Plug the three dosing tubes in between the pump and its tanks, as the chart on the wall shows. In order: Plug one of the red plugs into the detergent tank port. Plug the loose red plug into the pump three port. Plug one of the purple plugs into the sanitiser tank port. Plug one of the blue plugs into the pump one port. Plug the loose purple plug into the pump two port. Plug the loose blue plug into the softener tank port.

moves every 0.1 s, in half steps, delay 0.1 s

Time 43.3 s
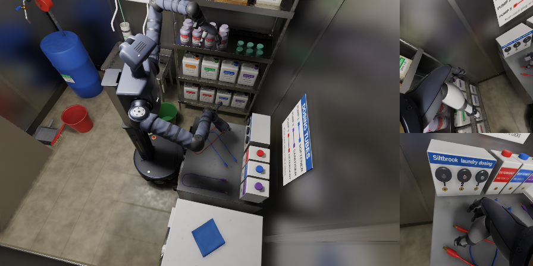C560 R558810440526591531574502433050t515500625i515587621m506543574r490540566l479539560e504738370 L523698522500600500400500501096t515512623i521394624m504394625r487393622l472396602e441670576

R500554500498504496500t500513483i501490491
R497536503i500498497
R498518501t501511490i501496500
Rt500502501i501496499l500500499
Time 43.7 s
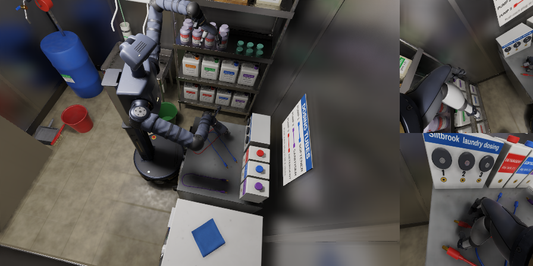C560 R558822441528591530573500432029t516514610i516574608m506543574r490540566l479539560e503745374 L523698522500600500400500501096t515512623i521394624m504394625r487393622l472396602e441670576

Rt500509501i502487496m500500498r500500498l500501498
Rt500503499i500499500m500501500r501500500l501500500
Rt501509495i501494499m500500499r500500499l501500499
R500500500t500495498i499506503m500500501r500500501l500500501
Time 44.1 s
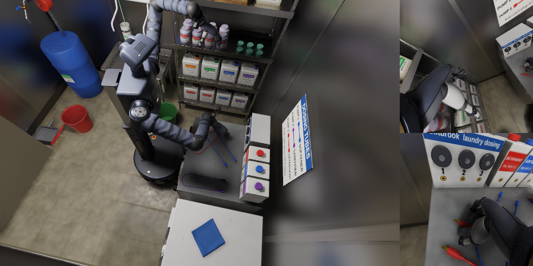C560 R558823441528591530573500432017t516522609i518566605m506543573r490540565l479539559e503746375 L523698522500600500400500501096t515512623i521394624m504394625r487393622l472396602e441670576

R502504499t500499499i499502501
R502510499i499506501m500500501l500500501
R502512499
R502510499500502500500i500502500
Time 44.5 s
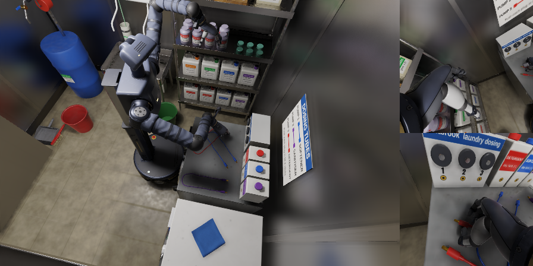C560 R558824441528591530573500432020t516522606i517570608m506543574r490540566l478539559e503746375 L523698522500600500400500501096t515512623i521394624m504394625r487393622l472396602e441670576

R502510499
R500512500
R500512500
R499512498
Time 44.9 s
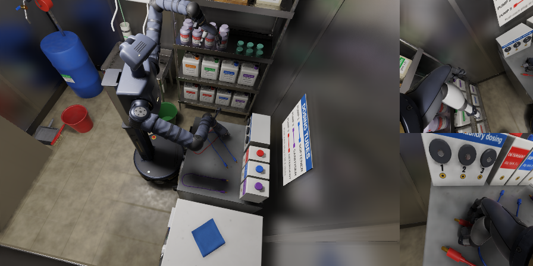C560 R559826440528591529573500431020t516522606i517572608m506543574r490540566l479539560e503748376 L523698522500600500400500501096t515512623i521394624m504394625r487393622l472396602e441670576

R499512498
R500512500
R498512501e502500505
R499510498
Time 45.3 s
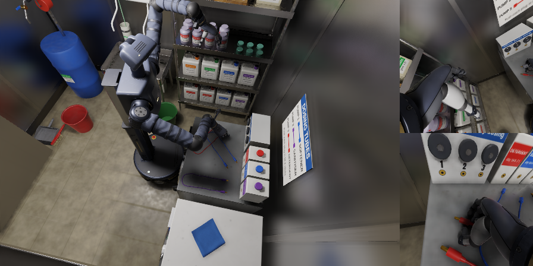C560 R559829440528591530573500431020t516522606i517572608m506543574r490540566l479539560e502750376 L523698522500600500400500501096t515512623i521394624m504394625r487393622l472396602e441670576

R500510500
R500500500
hold
R502500499t500499501
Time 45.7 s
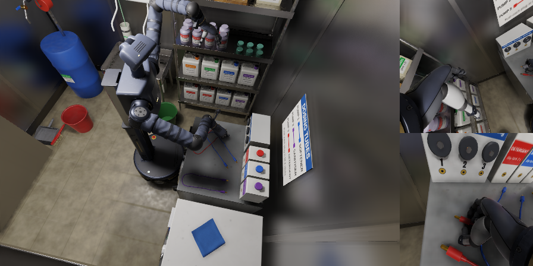C560 R558830440528591530573500431020t516523606i517572607m506543574r490540566l479539560e503750377 L523698522500600500400500501096t515512623i521394624m504394625r487393622l472396602e441670576

hold
hold
hold
hold
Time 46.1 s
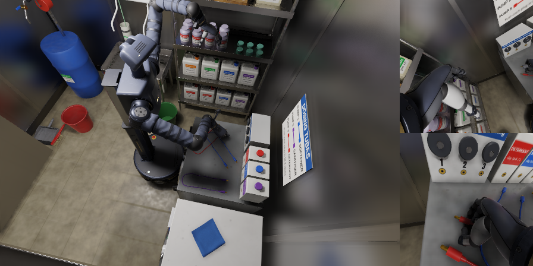C560 R558830440528591529573500431021t516522606i517572608m506543574r490540566l479539560e503750377 L523698522500600500400500501096t515512623i521394624m504394625r487393622l472396602e441670576

Rt501505500i500495500
hold
R499502498i501495500
Ri501495500
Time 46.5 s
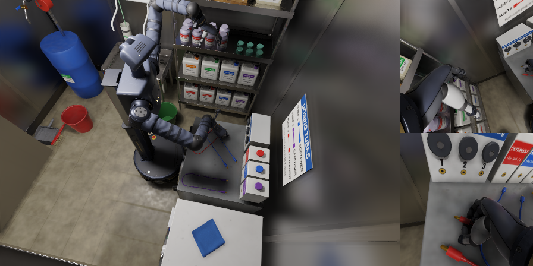C560 R558830440528591529573500431016t517525607i517569608m506543574r490540566l479539560e503750377 L523698522500600500400500501096t515512623i521394624m504394625r487393622l472396602e441670576

Rt500501500i501495500
Rt499502500i500495500
Rt499503500i500495500
Rt499504500i500495500
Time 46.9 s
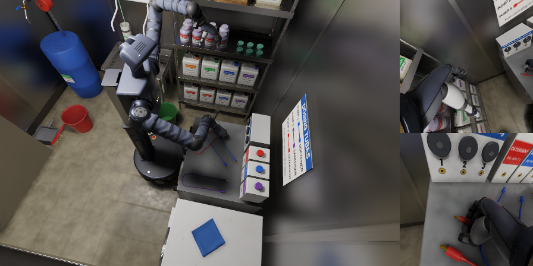C560 R558830440528591529573500431011t518527606i518563608m506543574r490540566l479539560e503750377 L523698522500600500400500501096t515512623i521394624m504394625r487393622l472396602e441670576

Rt500504500i501495500
Rt500504500i501495500
Rt500504500i501495500
Rt500504498i500495497
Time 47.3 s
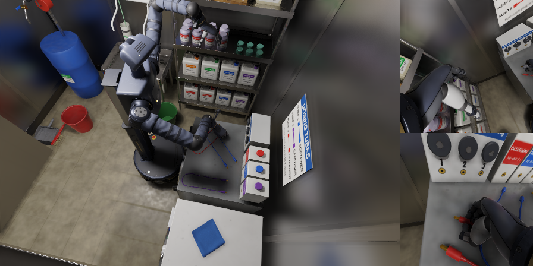C560 R558830440528591529573500431005t518531607i519558608m506543574r490540566l479539560e503750377 L523698522500600500400500501096t515512623i521394624m504394625r487393622l472396602e441670576

Rt501513493i502487491m500500497r500500497l500500498
Rt503522486i505480484l501500497
Rt502517490i503484489m500500497r500500497
Rt502514493i501485492m500500497r500500497l501501497
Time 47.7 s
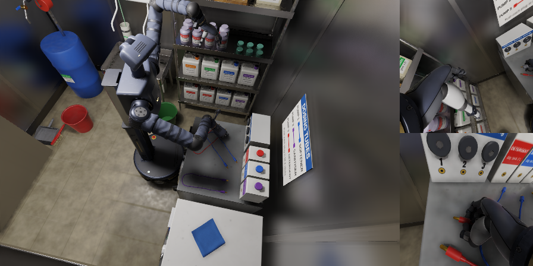C560 R558830440528591529572500431002t517534605i521556607m506544572r490540564l479539558e503750377 L523698522500600500400500501096t515512623i521394624m504394625r487393622l472396602e441670576

Rt501510496i501489495m500500497r500500497
Rm500500497r500500497l500500498
Ri502488494m500500497r500500497l500500498
Rm500500497l500500498
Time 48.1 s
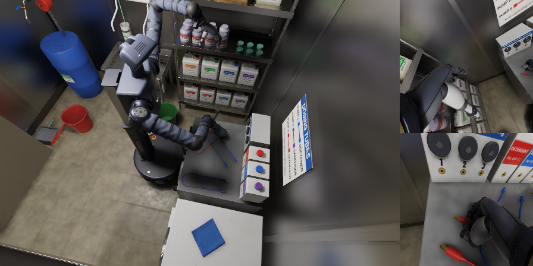C560 R558830440528591529573500431002t517534606i518557608m506544568r490540561l479540555e503750377 L523698522500600500400500501096t515512623i521394624m504394625r487393622l472396602e441670576

Rm500500497r500501497l500501498
hold
R500496500m500501498l500501498
R501484497500502500500
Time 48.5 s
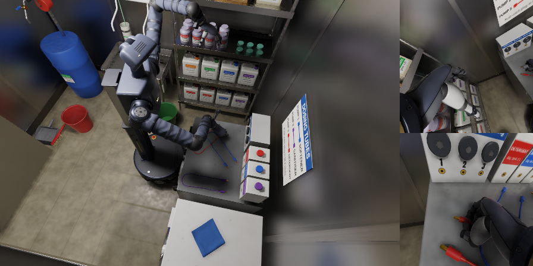C560 R558830440528591529572500431002t517534606i518557608m506544565r490541557l479541552e503750377 L523698522500600500400500501096t515512623i521394624m504394625r487393622l472396602e441670576

R500466491501506502500i503488493m500501498r499501499l500501499
R500446480504516505500
R501434462507524506500e499466468
R502436436510530507500t502512493i502486491r500502499e492462451
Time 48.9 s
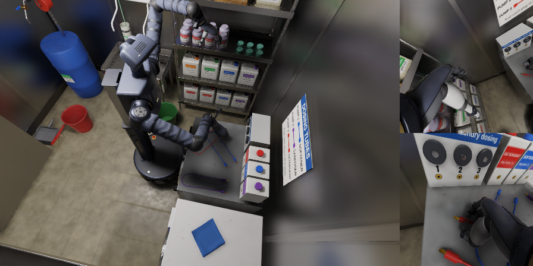C560 R558823438528591529568502427002t517534606i519557608m506545563r490542556l478542551e503747374 L523698522500600500400500501096t515512623i521394624m504394625r487393622l472396602e441670576

R505448413511538510500t503514492i503484490e482466440
R508464398514544511500t503517490i503482487e476480441
R511480395515548509500t503519489i503480486e473486444
R514494391514554507500t502517490i504482488e473496453
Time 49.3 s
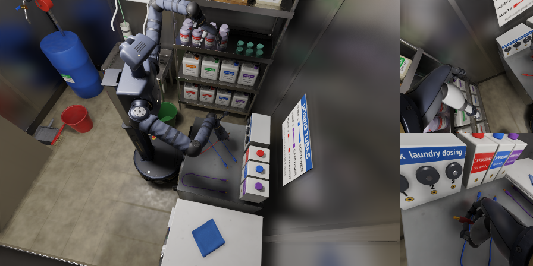C560 R559812423530591529549511413002t518534606i519557608m506545562r490543556l478542551e499740361 L523698522500600500400500501096t515512623i521394624m504394625r487393622l472396602e441670576

R518504392513556505500t502513494i503486492m500501499r500500499l500501499e475502463
R524514396510554502500t501510495i502488493e480506474
R533522405507548501500e492510492
R537530425507538501500m500500501l500499500
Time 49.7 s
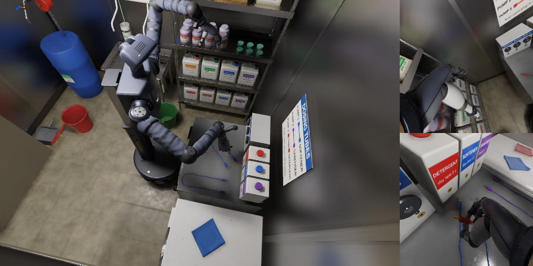C560 R564812396538589524505524403002t518534606i519557608m506546562r490543555l478543550e494740353 L523698522500600500400500501096t515512623i521394624m504394625r487393622l472396602e441670576

R536528447504528500500r500500501
R528524470502516499500t503513493i499485490
R521516489502508499500t503515492i499484489
R512506497t503512493i499486491
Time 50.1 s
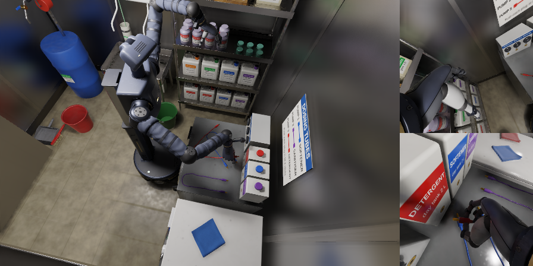C560 R572818383542589518483527405002t517534606i522557608m506546563r490543556l478542550e494743355 L523698522500600500400500501096t515512623i521394624m504394625r487393622l472396602e441670576

Rt503510495i501488493
hold
hold
hold
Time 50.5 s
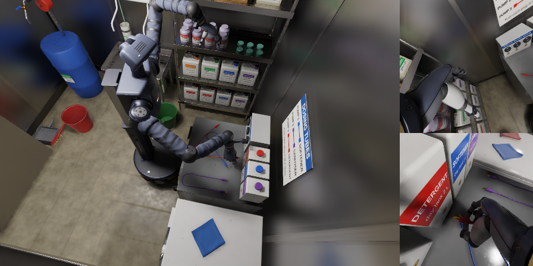C560 R573819383543589518482528406003t518534606i520557608m506546563r490543556l478542550e495744356 L523698522500600500400500501096t515512623i521394624m504394625r487393622l472396602e441670576

hold
R510502493500506500500
R521504489501512502500
R526504491502510504500
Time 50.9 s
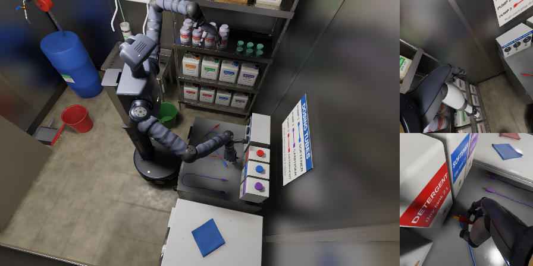C560 R574819382543589517480528406003t518534606i519557608m506546563r490543556l478542550e495744357 L523698522500600500400500501096t515512623i521394624m504394625r487393622l472396602e441670576

R527502492499506503500
R522500495
R515500495
R511500495
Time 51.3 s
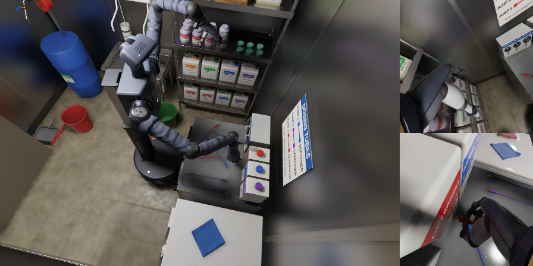C560 R580820380542589515475527407003t518534606i519557608m506546563r490543556l478542550e498745363 L523698522500600500400500501096t515512623i521394624m504394625r487393622l472396602e441670576

R510500498
R508500499t502512494i502487492
hold
Rt503514492i503485490
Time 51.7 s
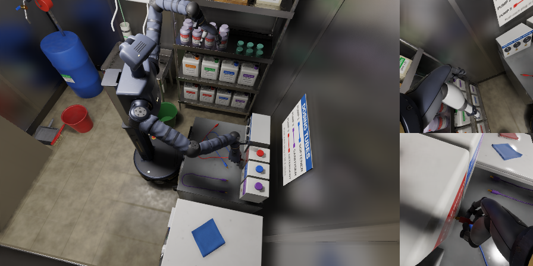C560 R582820380542589515475527407003t518534606i519557608m506546563r490543556l478542550e499745365 L523698522500600500400500501096t515512623i521394624m504394625r487393622l472396602e441670576

Rt504516491i504483489
Rt504520488i505480486
R505500498t504522487i505478484
R510500498t504523486i505478483
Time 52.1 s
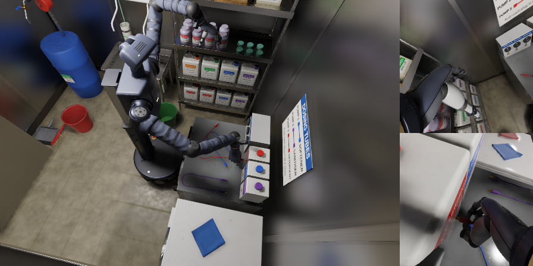C560 R582820380542589515475527407002t518534606i518557608m506546563r490543556l478542550e499745365 L523698522500600500400500501096t515512623i521394624m504394625r487393622l472396602e441670576

R514500496
R513502494
R514500496
R515500495
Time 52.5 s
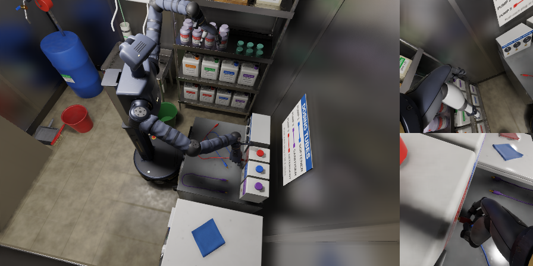C560 R583820380542589515475527407002t517534606i519556608m506546563r490543556l478542550e500746366 L523698522500600500400500501096t515512623i521394624m504394625r487393622l472396602e441670576

R518500496
R520500496
R518502496
R516500497
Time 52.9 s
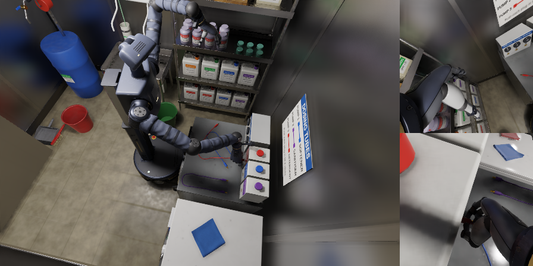C560 R585820379542589515475527407002t516534606i519556607m506546563r490543556l478542550e501746368 L523698522500600500400500501096t515512623i521394624m504394625r487393622l472396602e441670576

R517502495
R519502494t505522486
hold
hold
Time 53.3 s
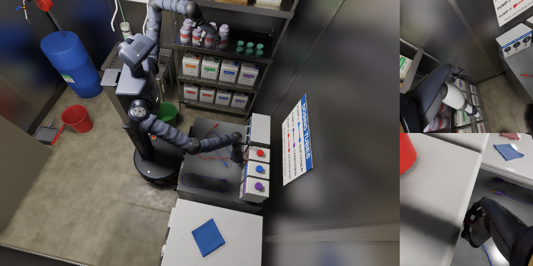C560 R585820379542589515475527407002t515535605i519557607m506546563r490543556l478542550e501746369 L522698522500600500400500502096t515512623i521394624m504394625r487393622l472396602e441670576

R517502495
hold
hold
R507502497
R499502498
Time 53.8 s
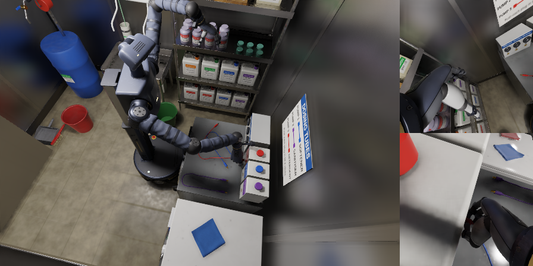C560 R585820379542589514474527407001t515535605i519557607m506546563r490543556l478542550e501746369 L522698522500600500400500501096t515512623i521394624m504394625r487393622l472396602e441670576

R496502500e497492488
R494502501e499490492
R494502501e498500496
Re497502497
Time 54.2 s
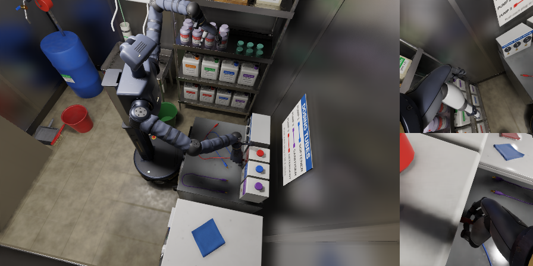C560 R585820380543589515475527407002t517535606i519557607m506546563r490543556l478542550e501745367 L523698522500600500400500501096t515512623i521394624m504394625r487393622l472396602e441670576

hold
hold
R498498501500500500500
hold
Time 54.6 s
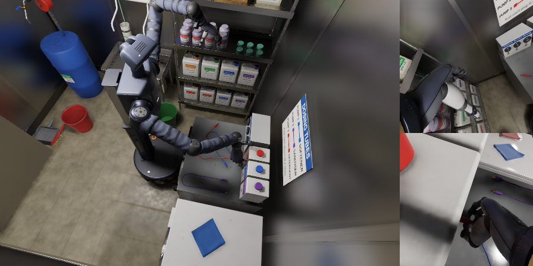C560 R584820380542589515475527407002t517535606i519557608m506546563r490543556l478542550e500745367 L523698522500600500400500501096t515512623i521394624m504394625r487393622l472396602e441670576

R497500499
R497500499
R498498501
hold
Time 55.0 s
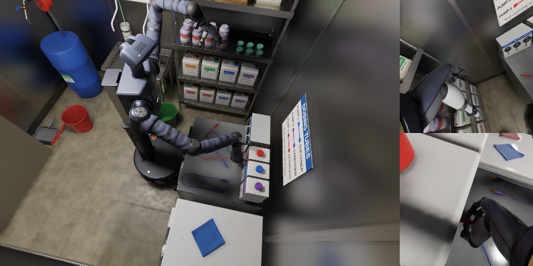C560 R584820380543589515475527407002t517535606i519557608m506546563r490543556l478542550e500745367 L523698522500600500400500501096t515512623i521394624m504394625r487393622l472396602e441670576

Rt503522485
hold
Rt502517491i503483490
Rt501505498i501494498
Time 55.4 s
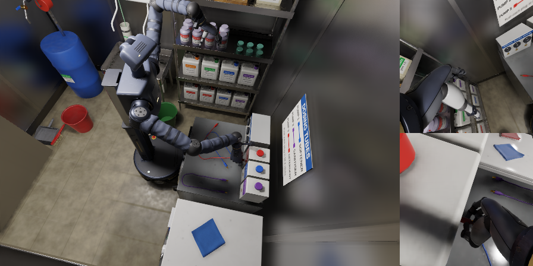C560 R585820380542589515475527407002t516535606i519557608m506546563r490543556l478542550e501745367 L523698522500600500400500501096t515512623i521394624m504394625r487393622l472396602e441670576

Rt501499500i500500499
Rt501497499i500501499
Rt501496501i500502499
Rt500495501i500504499
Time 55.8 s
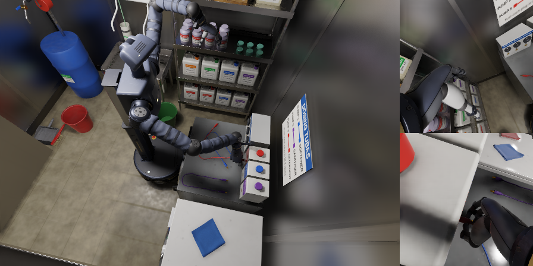C560 R584820380542589515475527407005t517532606i519559608m506546563r490543556l478542550e500745367 L523698522500600500400500501096t515512623i521394624m504394625r487393622l472396602e441670576

R500500500t499490500i498511499m500499505r500500503l500499501
Rt499494499m500498507r500497506l501498505
Rt500498499i499506500m500498507r500498504l501497505
Rm500499507r500498506l501499506
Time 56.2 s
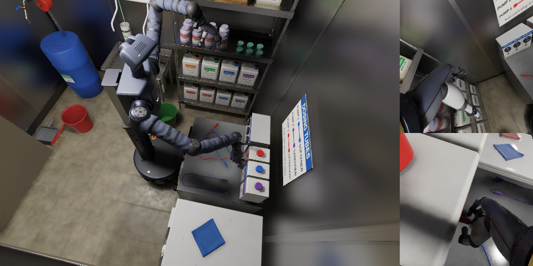C560 R584820380543589515475527407018t516524606i517569607m506544568r490541560l478540553e500745367 L523698522500600500400500501096t515512623i521394624m504394625r487393622l472396602e441670576

R498496501r500499505
R489482505i500499500l500501503
R477464512500496500500l500500502
R465448530498490501500m500500501
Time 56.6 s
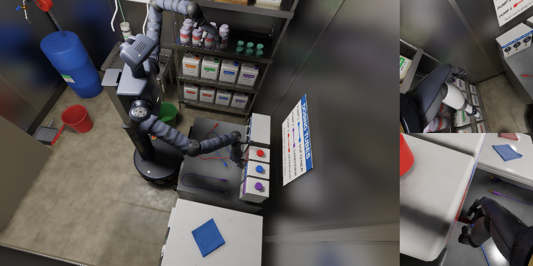C560 R583817381543589515475527407016t517525606i517569607m506543574r490540565l478540558e500744365 L523698522500600500400500501096t515512623i521394624m504394625r487393622l472396602e441670576

R454440549496486502500
R445442568494476501500l501500501e492466473
R441452580494468501500
R444466588496458500500
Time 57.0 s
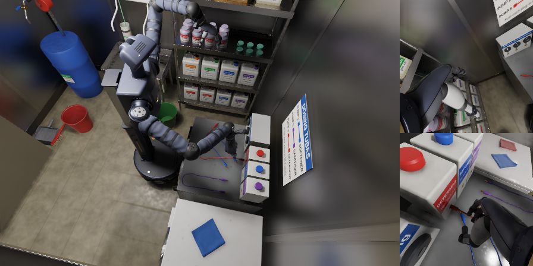C560 R572805393540590518490524403016t517525606i517569607m506543574r490540566l479539559e498738358 L523698522500600500400500501096t515512623i521394624m504394625r487393622l472396602e441670576

R448478590497448499500
R450490591497446499500e503490501
R451500593497450499500e510492513
R453506597497452499500
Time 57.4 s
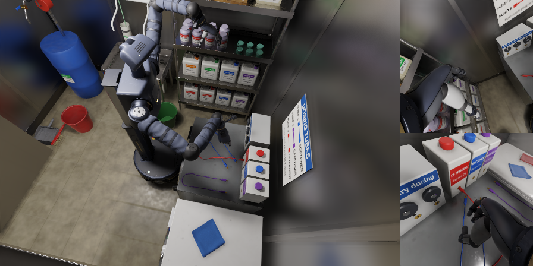C560 R560801413532590529526521406016t517525606i517569607m506543574r490540566l479539560e497735356 L523698522500600500400500501096t515512623i521394624m504394625r487393622l472396602e441670576

R456512600495456498500
R459520596491460495500
R462530593490466491500e524518559
R462548589488474488500e525524572
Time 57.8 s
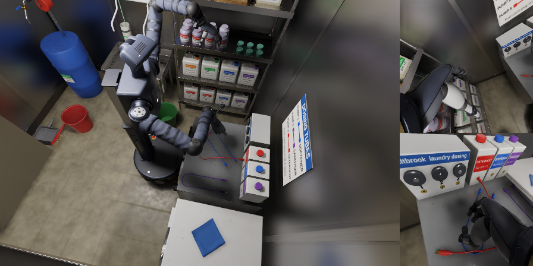C560 R550804435525591533556515418016t517525606i517569607m506543574r490540566l479539560e501737364 L523698522500600500400500501096t515512623i521394624m504394625r487393622l472396602e441670575

R465562581488480488500
R474570560489486490500
R482568538492488491500
R489554520496490495500e497528528
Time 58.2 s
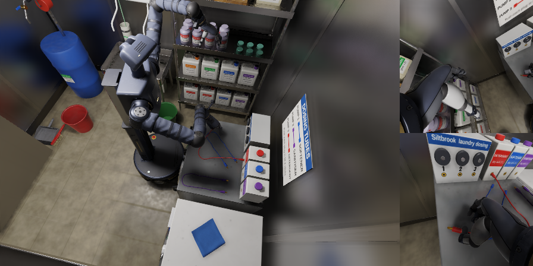C560 R544818450528592529568502426016t517525606i517569607m506543574r490540566l479539560e505745379 L523698522500600500400500501096t515512623i521394624m504394625r487393622l472396602e441670575

R494534507499492498500e499512513
R498516501
hold
R500500500500500500500
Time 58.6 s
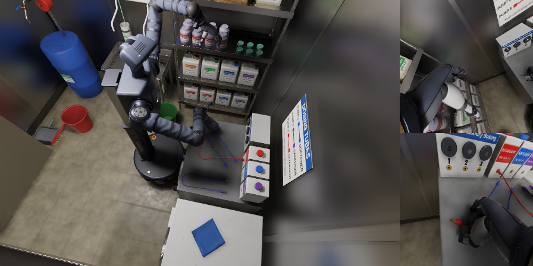C560 R543825452528591529571500430016t517525606i517569607m506543574r490540566l479539560e505750383 L523698522500600500400500501096t515512623i521394624m504394625r487393622l472396602e441670575

R500500500
R501502502500498500500
R502508505500494500500
R503516507499490498500
R504518505499492498500
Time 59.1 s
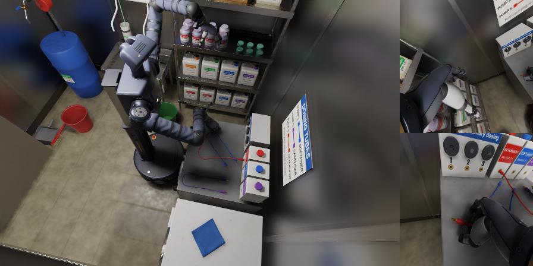C560 R543826453527591530573500432016t517525606i517569607m506543574r490540566l479539560e504750384 L523698522500600500400500501096t515512623i521394624m504394625r487393622l472396602e441670575

R503516501500494500500
R501512502
R500508500e493514499
hold
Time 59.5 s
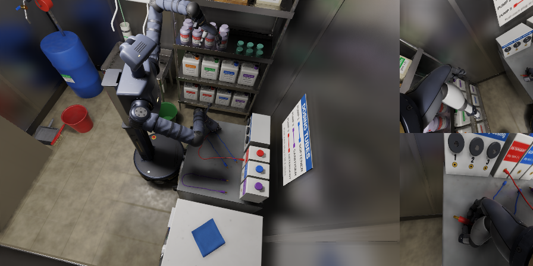C560 R543829454527591531576500435016t517525606i517569607m506543574r490540566l479539560e504751384 L523698522500600500400500501096t515512623i521394624m504394625r487393622l472396602e441670575

R499502498
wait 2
Rt500505500i500495500
hold
Rt501504500
